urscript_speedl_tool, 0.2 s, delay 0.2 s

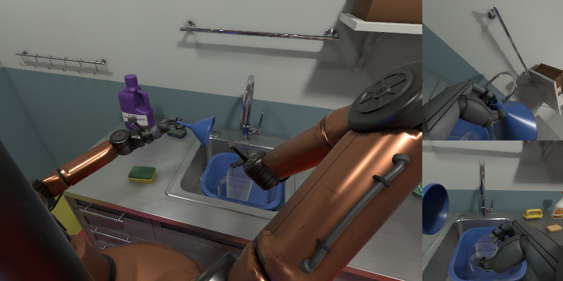R 93 480 550, -53 70 48, 69 2 73, 40, tips 12 13 105, 18 65 105, 3 66 105, -11 66 102. L -99 418 679, 95 -18 -26, -27 -1 -96, 9, tips 13 -25 105, 17 -49 105, 3 -45 105, -11 -42 102. Camera 1567, 1 58 81, 100 -1 0

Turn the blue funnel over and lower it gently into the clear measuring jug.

speedl(in_tool([0.068, -0.003, -0.034, 0.26, 0.45, 0.47]), a=5) # right
rq_move(127) # right
set_thumb([0.000, 0.000, 0.000]) # right
set_index([0.000, 0.000, 0.000]) # right
set_middle([0.000, 0.000, 0.000]) # right
set_ring([0.000, 0.000, 0.000]) # right
speedl(in_tool([0.000, 0.000, 0.000, 0.00, 0.00, 0.00]), a=5) # left
rq_move(255) # left
set_thumb([-0.005, -0.004, -0.003]) # left
set_index([0.000, 0.000, 0.000]) # left
set_middle([0.000, 0.000, 0.000]) # left
set_ring([0.000, 0.000, 0.000]) # left
